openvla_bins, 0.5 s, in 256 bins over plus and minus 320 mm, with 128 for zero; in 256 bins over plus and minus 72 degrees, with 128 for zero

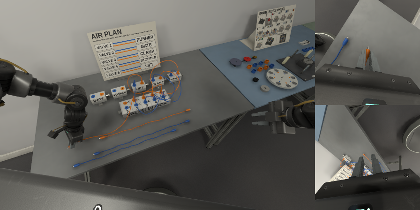R 399 57 578, -22 15 96, -7 98 -17, 22. L -425 195 705, -38 77 51, -64 -62 45, 11. Base. Camera 748, 0 -59 -81

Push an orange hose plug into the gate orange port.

128 128 128 128 128 128 52 139 75 145 169 159 95 1 128 128 128
